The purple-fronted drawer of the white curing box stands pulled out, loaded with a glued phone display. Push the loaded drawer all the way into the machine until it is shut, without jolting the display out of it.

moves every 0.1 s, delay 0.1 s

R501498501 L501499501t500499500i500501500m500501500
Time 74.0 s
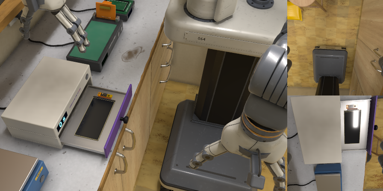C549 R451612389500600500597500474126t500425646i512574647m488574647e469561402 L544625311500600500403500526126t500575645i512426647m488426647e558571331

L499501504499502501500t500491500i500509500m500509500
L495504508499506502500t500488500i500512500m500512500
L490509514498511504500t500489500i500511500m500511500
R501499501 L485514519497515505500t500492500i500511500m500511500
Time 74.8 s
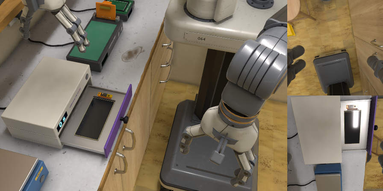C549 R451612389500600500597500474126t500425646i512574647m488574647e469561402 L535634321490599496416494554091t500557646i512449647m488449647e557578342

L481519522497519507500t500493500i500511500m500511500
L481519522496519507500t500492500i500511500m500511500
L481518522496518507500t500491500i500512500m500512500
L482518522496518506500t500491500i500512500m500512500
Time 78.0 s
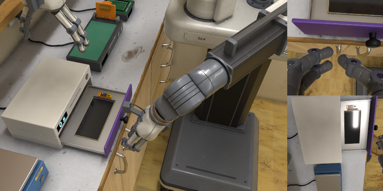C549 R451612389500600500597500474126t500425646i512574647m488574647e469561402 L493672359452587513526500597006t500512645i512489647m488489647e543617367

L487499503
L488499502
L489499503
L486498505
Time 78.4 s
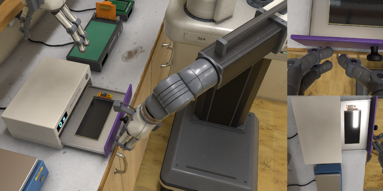C549 R451612389500600500597500474126t500425646i512574647m488574647e469561402 L488672360452587513526500597006t500512645i512489647m488489647e538617368

L482498506
L477498507
L474498507
L470499509i500499500
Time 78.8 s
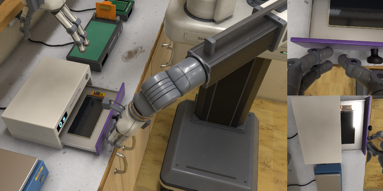C549 R451612389500600500597500474126t500425646i512574647m488574647e469561402 L481672362452587513526500597006t500512645i512489647m488489647e531617369

L469499510
L470499510
L473499508
L477499506
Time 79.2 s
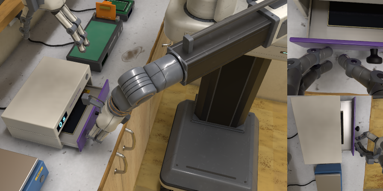C549 R451612389500600500597500474126t500425646i512574647m488574647e469561402 L468672366452587513526500597006t500512645i512489647m488489647e519617371

L482499505
L486498504
L489498504
L491499503
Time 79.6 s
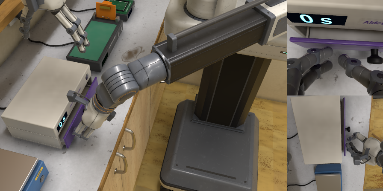C549 R451612389500600500597500474126t500425646i512574647m488574647e469561402 L460672368452587513526500597006t500512645i512489646m488489647e512617372

L493499502
hold
hold
L499498502
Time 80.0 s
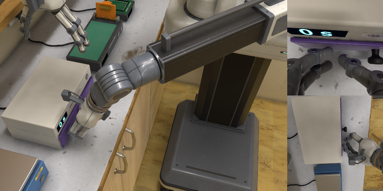C549 R451612389500600500597500474126t500425646i512574647m488574647e469561402 L457672368452587513526500597006t500512645i512490646m488489647e509617373

hold
L500498502i500498501
L507497500
L516496497t500504500i500494501m500495500
L529491493t500513500i500486500m500487500
L537485491t500520500i500480500m500479500
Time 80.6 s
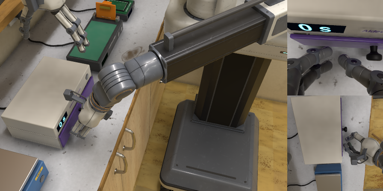C549 R451612389500600500597500474126t500425646i512574647m488574647e469561402 L459672368452587513526500597007t500513645i512488647m488489647e512617373

L538478492t500525500i500477500m500477500
L534474493t500527500i500474500m500473500
L527471494t500528500i500472500m500471500
L522470494t500527499i500474499m500470499
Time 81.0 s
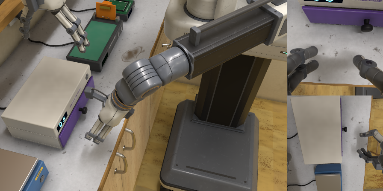C549 R451612389500600500597500474126t500425646i512574647m488574647e469561402 L474664365452587513526500597059t500539646i512463647m488464647e525611371

L516475496t500528499i500476500m500476500
L511482497t500518500
L506490499t500508500i500489499m500490499
L502495500t500503500i500494499
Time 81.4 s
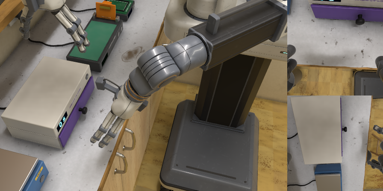C549 R451612389500600500597500474126t500425646i512574647m488574647e469561402 L481655362452587513526500597124t500573646i512432647m488432647e531603369

hold
Lt500501500m500498500
hold
hold
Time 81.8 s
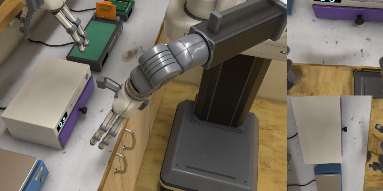C549 R451612389500600500597500474126t500425646i512574647m488574647e469561402 L481654362452587513526500597126t500576646i512426646m488427646e531602369

hold
hold
hold
hold
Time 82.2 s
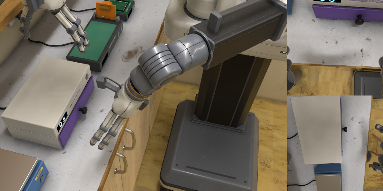C549 R451612389500600500597500474126t500425646i512574647m488574647e469561402 L481654362452587513526500597126t500575646i512426646m488426647e531602369

hold
hold
hold
hold
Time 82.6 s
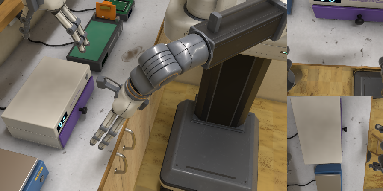C549 R451612389500600500597500474126t500425646i512574647m488574647e469561402 L481654362452587513526500597126t500575646i512426646m488426647e531602369

done
